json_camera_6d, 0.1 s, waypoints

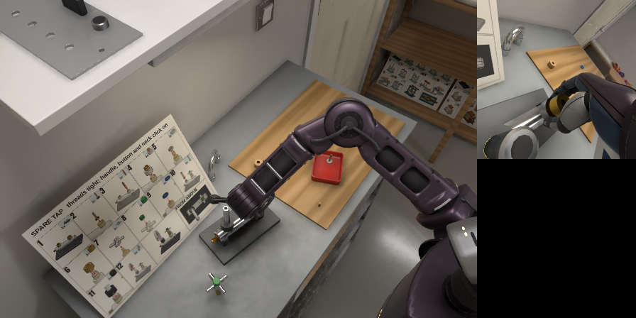R 37 120 1014, 1 61 79, 34 -75 57, 28, tips 12 18 104, 20 60 105, 5 59 105, -8 34 48, -18 34 43. Base. Camera 965, -1 -61 -79
{"arm": {"position": [0.037, 0.120, 1.014], "rotation": [-0.939, -0.267, 0.216, 0.344, -0.747, 0.569], "gripper": 0.028, "thumb": [0.012, 0.018, 0.104], "index": [0.020, 0.060, 0.105], "middle": [0.005, 0.059, 0.105], "ring": [-0.008, 0.034, 0.048], "little": [-0.018, 0.034, 0.043]}, "base": [0.000, 0.000, 0.000]}

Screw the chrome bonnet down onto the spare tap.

{"arm": {"position": [0.036, 0.119, 1.014], "rotation": [-0.943, -0.257, 0.209, 0.331, -0.752, 0.570], "gripper": 0.013, "thumb": [0.014, 0.029, 0.102], "index": [0.020, 0.054, 0.104], "middle": [0.005, 0.054, 0.104], "ring": [-0.008, 0.035, 0.047], "little": [-0.018, 0.035, 0.043]}, "base": [0.000, 0.001, 0.000]}
